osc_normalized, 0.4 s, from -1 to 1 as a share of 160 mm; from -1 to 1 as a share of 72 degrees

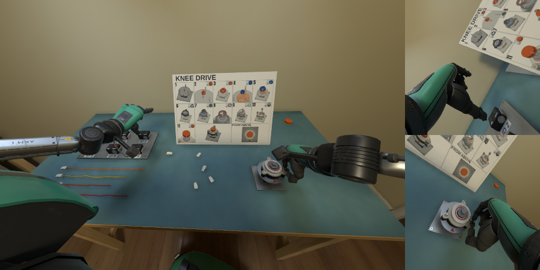R 447 -109 67, -2 -2 -100, 98 18 -2, 9, tips 16 29 107, 19 62 108, 6 44 66, -10 41 59, -22 40 53. L 459 436 132, 63 32 -70, -77 24 -59, 69, tips 15 12 123, 15 -101 125, 7 -43 75, -10 -40 66, -21 -39 60. Base. Head 22 36. Camera 135 32 453, 67 30 -68, 37 -93 -5

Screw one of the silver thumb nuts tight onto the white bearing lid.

[0.008, 0.007, 0.000, 0.006, 0.002, 0.290, 1.00, 0.014, 0.068, -0.032, 0.005, -0.065, -0.035, 0.000, -0.001, 0.035, 0.000, -0.005, 0.031, -0.002, -0.007, 0.026, 0.000, 0.000, 0.000, 0.000, 0.000, 0.000, -0.45, 0.000, 0.000, 0.000, 0.000, 0.000, 0.000, 0.000, 0.000, 0.000, 0.000, 0.000, 0.000, 0.000, 0.000, 0.000, 0.000, 0.000, 0.000, 0.000, 0.000]
